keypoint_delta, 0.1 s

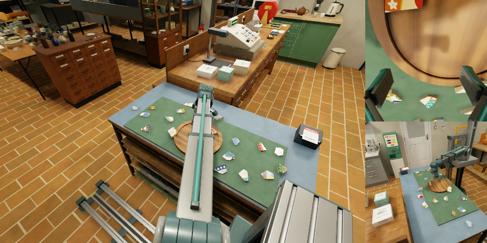R 89 709 778, -13 99 7, -47 0 -88, 96. Base. Camera 1601, 0 68 74, 100 0 0

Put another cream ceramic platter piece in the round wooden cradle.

R453461494456488523456487523
